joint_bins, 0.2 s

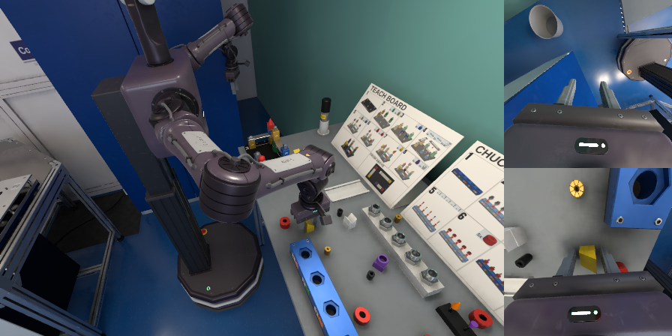R joints 104 74 -127 109 -66 -4 25, 394 -369 21, 0 0 -100, -99 -15 0, 46. L joints 115 3 106 108 65 18 -48, 323 532 143, -1 0 -100, -43 -90 0, 46. Torso joints 790. Base. Camera 180 -795 707, 10 74 -66, 97 -22 -11

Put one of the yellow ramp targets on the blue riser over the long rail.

127 127 128 127 130 128 128 106 128 128 128 128 128 128 128 106 128 128 128 128
